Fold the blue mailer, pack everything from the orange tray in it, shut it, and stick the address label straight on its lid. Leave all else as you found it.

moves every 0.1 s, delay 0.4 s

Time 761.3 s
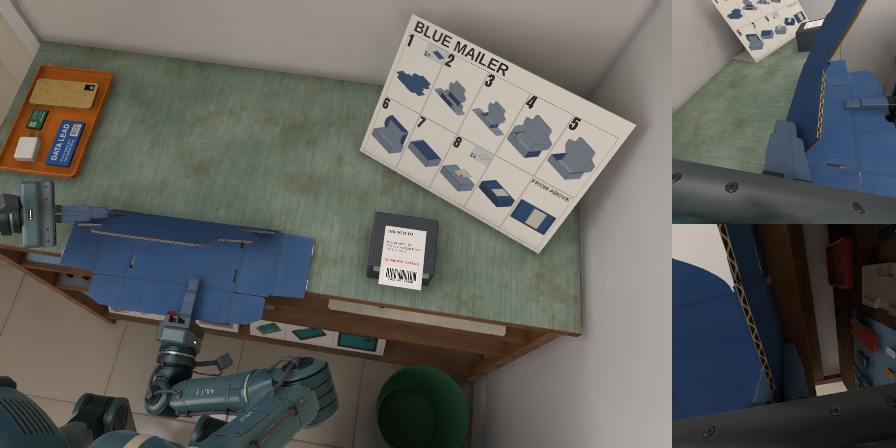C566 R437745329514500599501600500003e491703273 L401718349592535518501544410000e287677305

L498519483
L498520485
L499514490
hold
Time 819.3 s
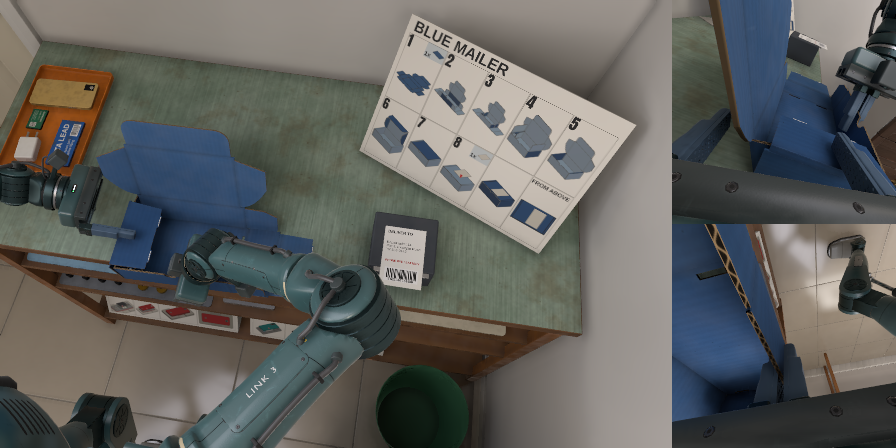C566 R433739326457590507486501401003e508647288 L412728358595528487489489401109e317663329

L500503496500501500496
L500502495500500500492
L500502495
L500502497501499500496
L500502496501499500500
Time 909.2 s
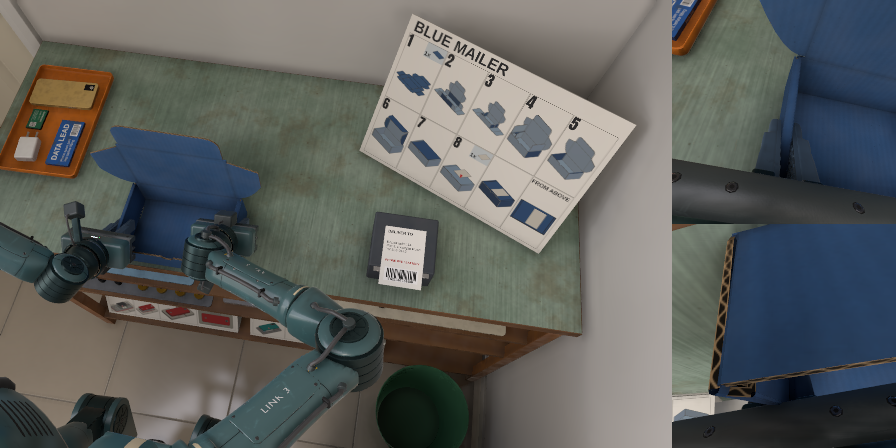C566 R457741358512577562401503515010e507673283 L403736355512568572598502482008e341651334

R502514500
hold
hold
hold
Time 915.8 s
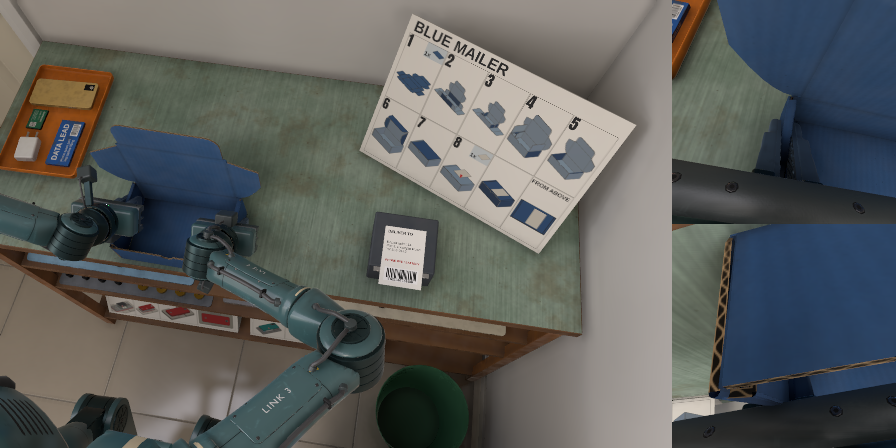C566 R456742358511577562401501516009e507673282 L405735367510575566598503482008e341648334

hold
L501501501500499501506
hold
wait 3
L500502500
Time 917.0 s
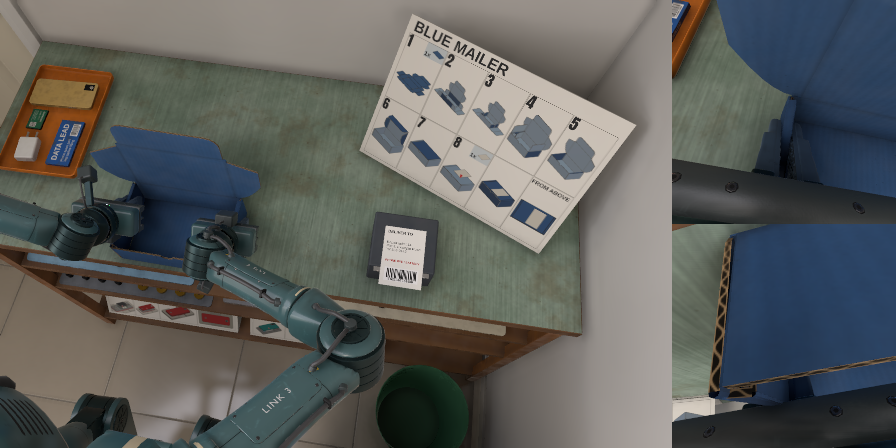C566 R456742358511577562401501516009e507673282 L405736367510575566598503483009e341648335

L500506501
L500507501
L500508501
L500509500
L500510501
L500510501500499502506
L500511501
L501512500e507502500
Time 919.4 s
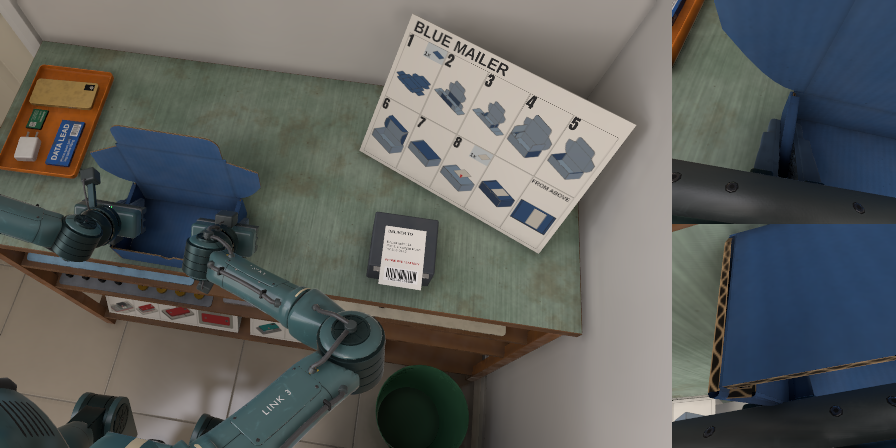C566 R456742358511577562401501516009e507674282 L405738367510575565598503482010e342650334

L501514500502499501514
R501502500 L501508500
R501500501 L502501500
L502499500
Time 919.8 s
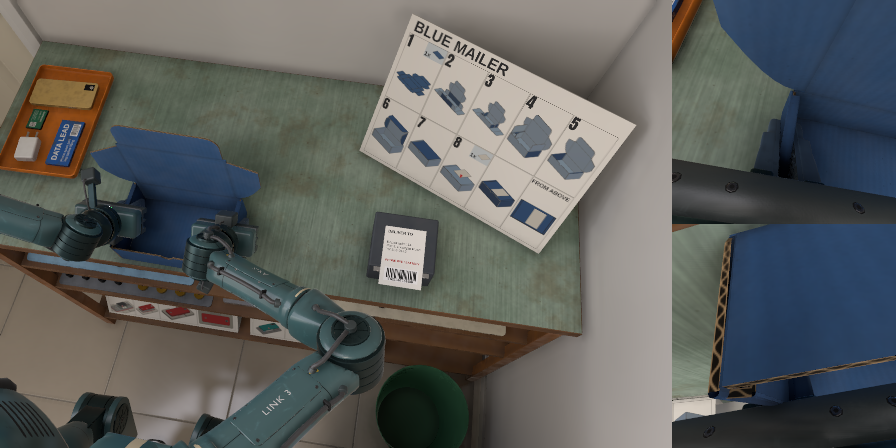C566 R456742358511577562401501516009e507674282 L405739367510576564598503482010e342650334

hold
hold
L500499500
L498484495
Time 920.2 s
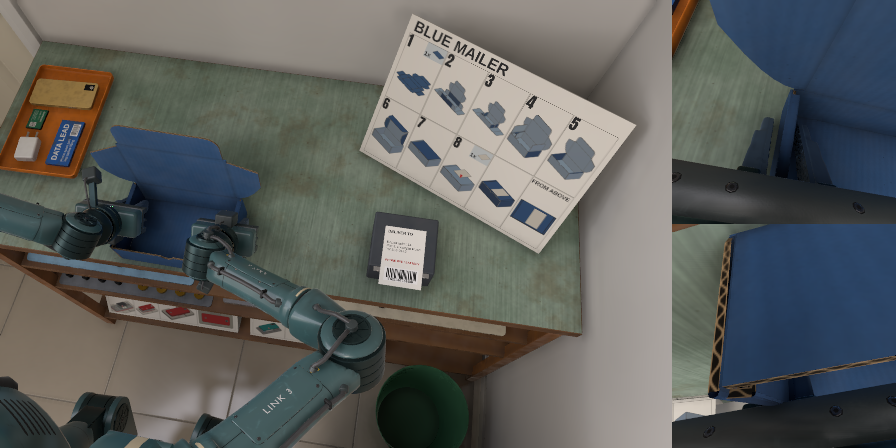C566 R456742358511577563401501516009e508674282 L405738367509577563598503482024e342649335

L495468489502500500506e491475500
L489462486500502502500
L484465486498504504509
L477470486497507505500
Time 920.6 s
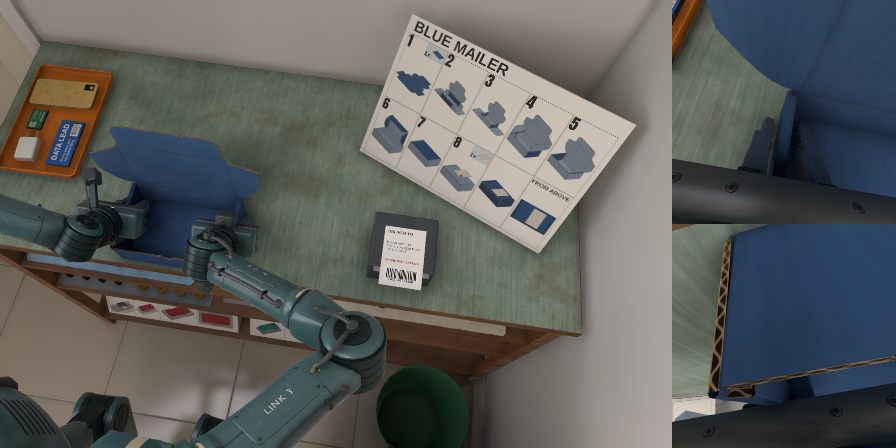C566 R456741358511577563401501516009e508674282 L405737366509576565598504483024e341648334

R500501501 L471472488496510506508
R500500504501501499500 L465476490494511508500e454481487
R501500508501502499500 L462481493494512509506e447491483
R502500511 L460486495494513508500e446500480
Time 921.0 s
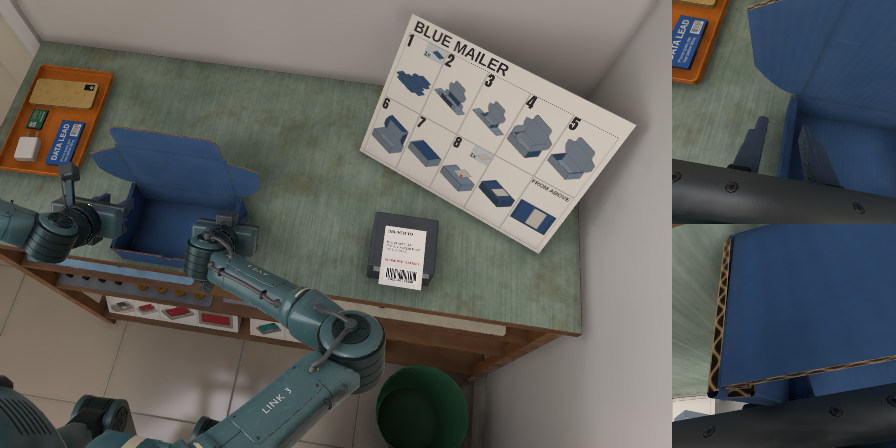C566 R457741358511577563401501516009e507673282 L400721360509577564597507478038e332634333

R502500512501502499500 L459489497494512508506e448503478
R502500512502503499500 L457492498494512508500e450507475
R502500511501503500500 L456495499494512508506e452510472
R502500511501502500500 L456496501494512508500e457514471
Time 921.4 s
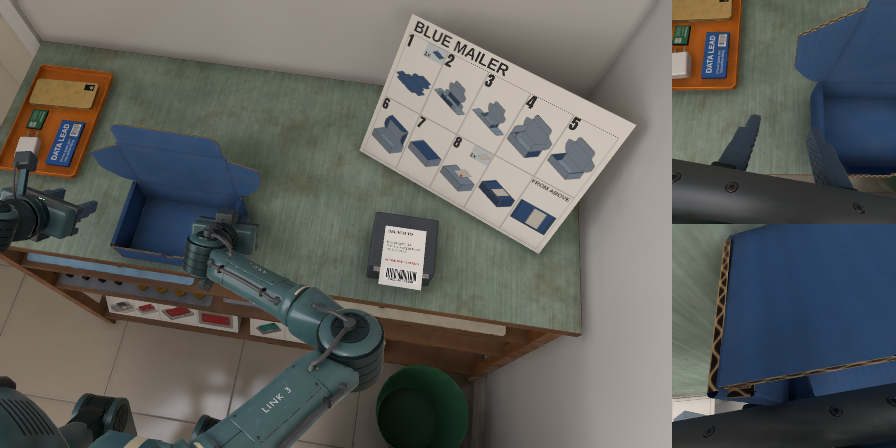C566 R457742360512577562401501517009e506674284 L384712356510582556591515461052e310629326

R502499511501502499500 L456497502495511509505
R501499510501502499500 L456498502495511509500
R501499509500502500515 L457499503494512508505e472513471
R502499506 L456500503494512508500
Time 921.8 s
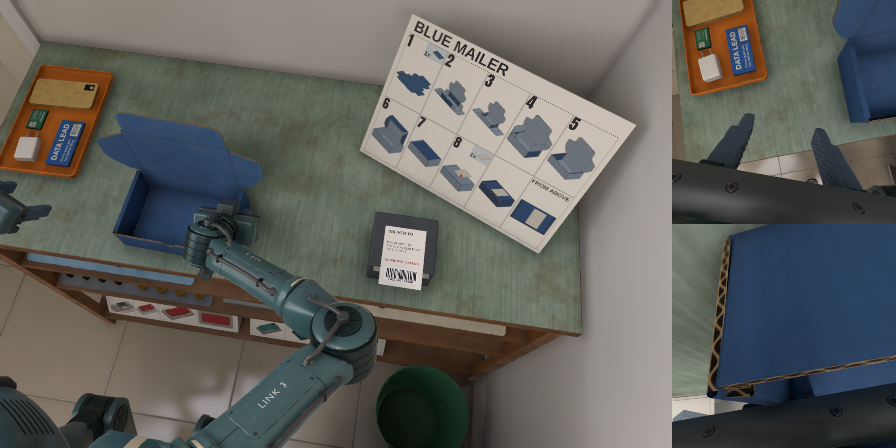C566 R457741365514577562402501520009e504673286 L366708355510588546580521443064e289633314

R500499503 L456500504495512508505
L457499504495512508500
R500500500 L456499503494511508506
L455498502494511509500
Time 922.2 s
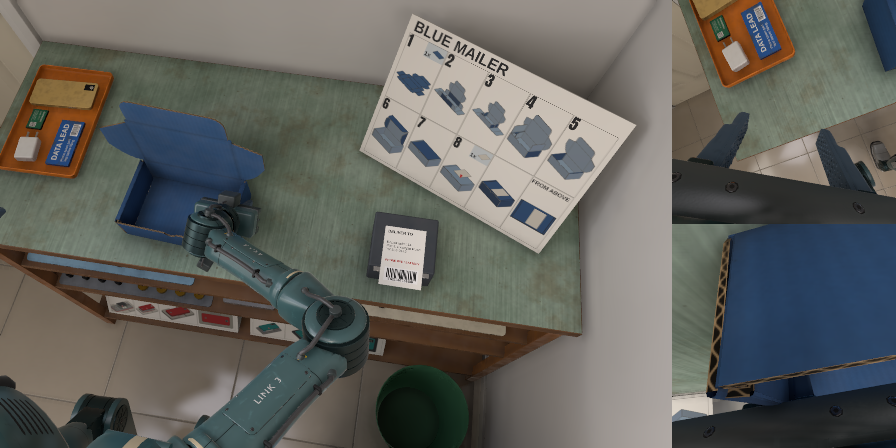C566 R458741369515577562403501523015e502673288 L346707356506593537566524429074e277638301

R500498498 L458498502495511508500
R498486492 L474499501497507505500
R496472485 L491500501
R496467481
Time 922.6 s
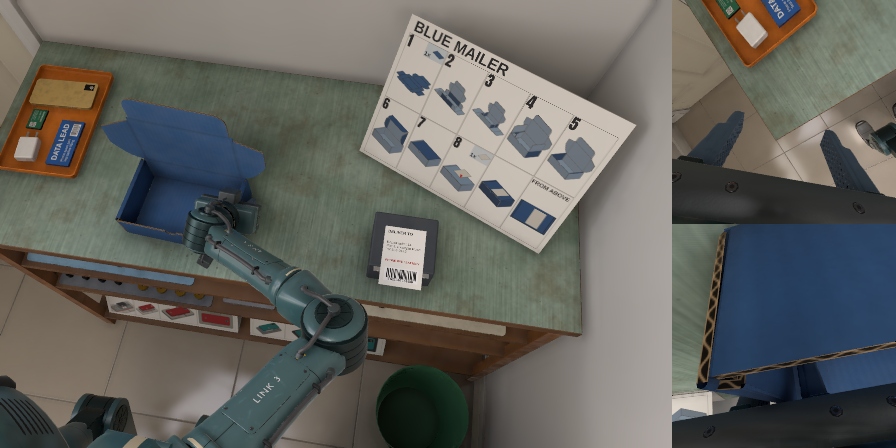C566 R458741369516577562403501523024e502673288 L327706357501596528550524417085e271642291

R497468480500501500494e512485494
R498470477
R498472473500500500486
R498475470
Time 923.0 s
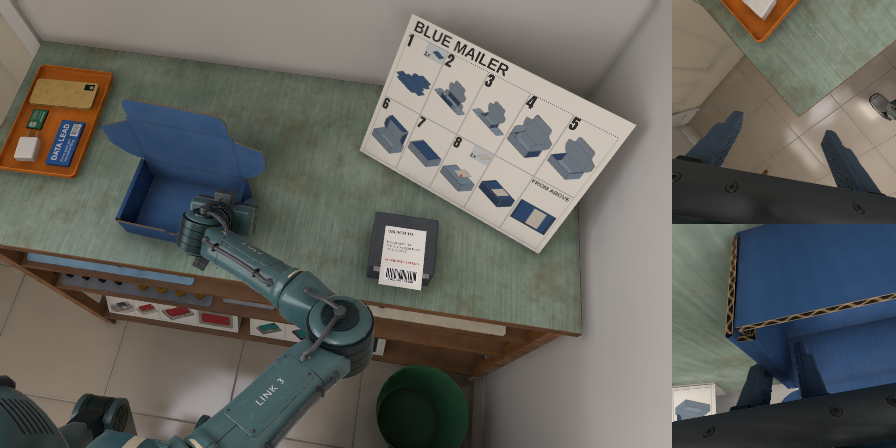C566 R457733365516576562403501523024e506670285 L318706357498597525541523412085e270643288

R497478472
R498487483
R499496494
hold
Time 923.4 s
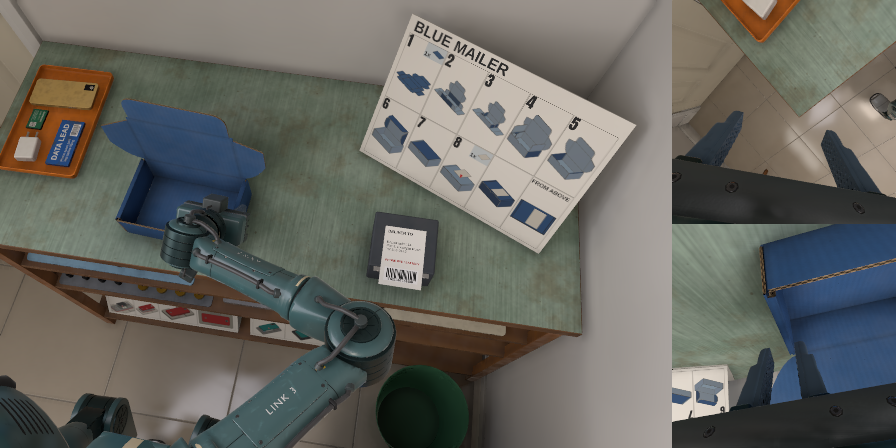C566 R456720354516576563403501523024e512665281 L318706357497597525541524412085e270643288

hold
hold
hold
hold
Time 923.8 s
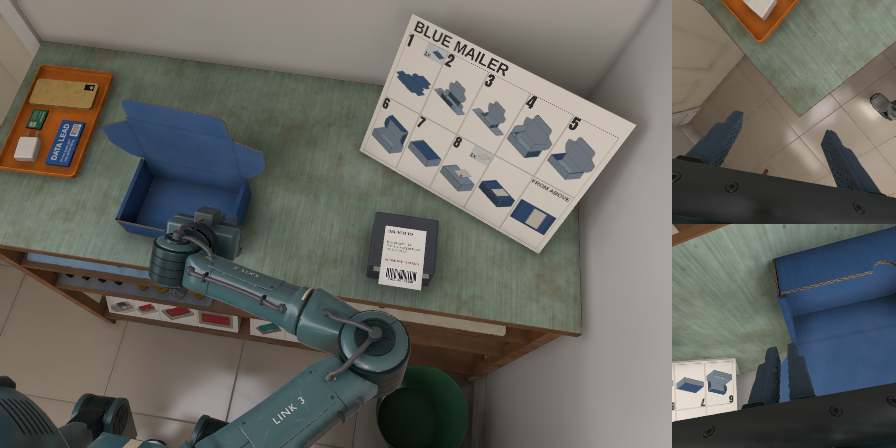C566 R455715348516576563403501523010e513663280 L318706357497597525541524412085e270643288

hold
hold
R499500501
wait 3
B503501496
B513502482
B527503464
L501501502 B538504450
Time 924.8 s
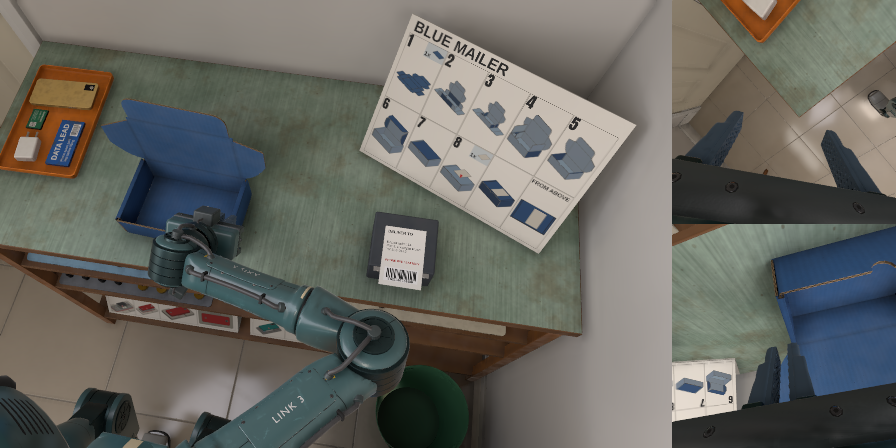C566 R455715348516576563403501523010e513664280 L318706357497597525541524412085e270643289

B544505442
R500500500 B545505441
B540504447
B530503460
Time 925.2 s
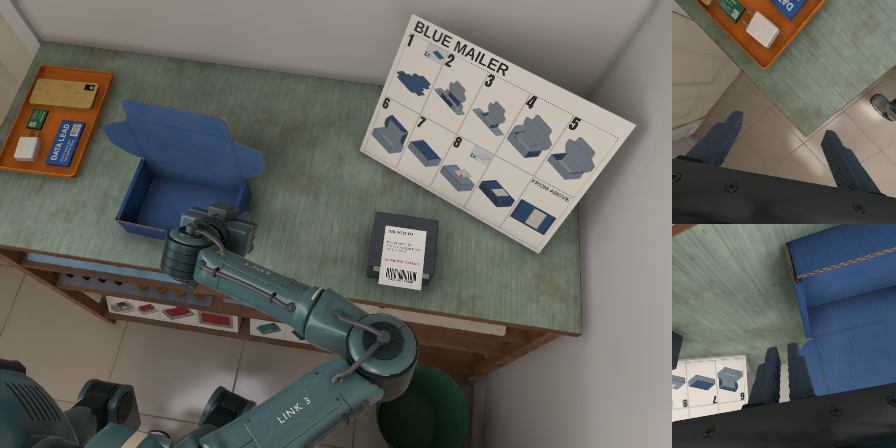C566 R467715352522576561405501533010e518664278 L331706374500597525532524408085e276643310

B516502478
hold
hold
hold
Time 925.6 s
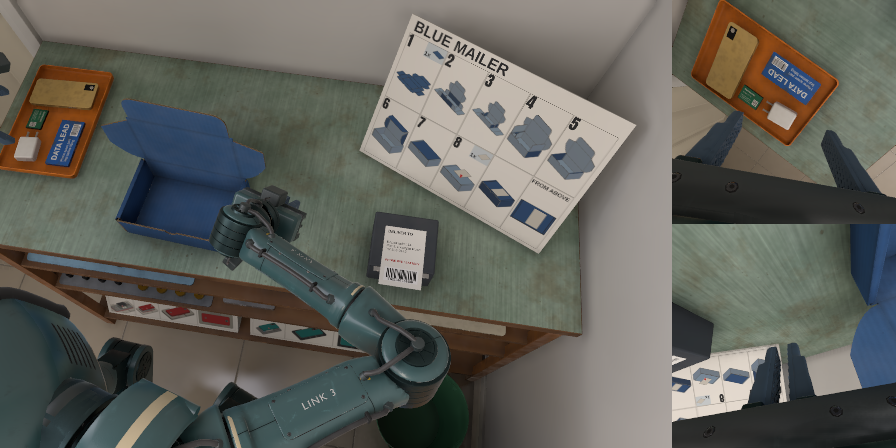C566 R487715356531577556412501547010e526663276 L357706400503597524517523404085e292643345

hold
hold
hold
hold
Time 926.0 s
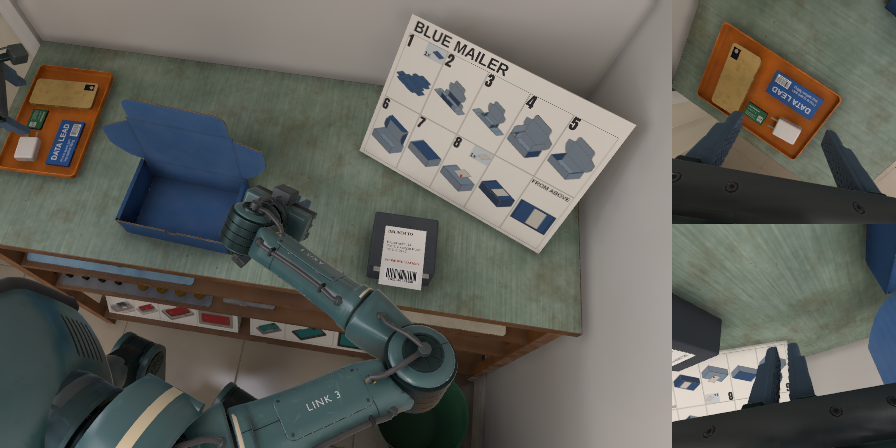C566 R488715356532576556412501548010e526663275 L358706401504597525516524404085e293643347

L498507513497503501503
L497514526494506502500
L497517532493508502496
L496517532493508502500
L496516532493507502496
